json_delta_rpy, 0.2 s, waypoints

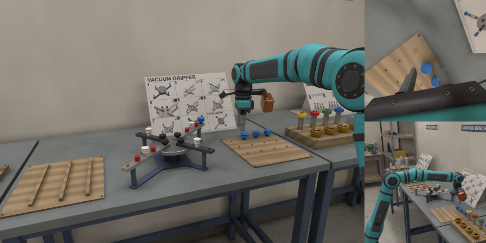R 820 -117 63, 0 1 -100, 91 -42 0, 45. Camera -25 487 412, 89 -35 -30, -37 -93 -2

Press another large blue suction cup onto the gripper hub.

{"arm": {"position": {"x": -6.2, "y": -13.1, "z": -13.4}, "rotation": {"roll": -0.3, "pitch": 0.1, "yaw": -0.4}}}
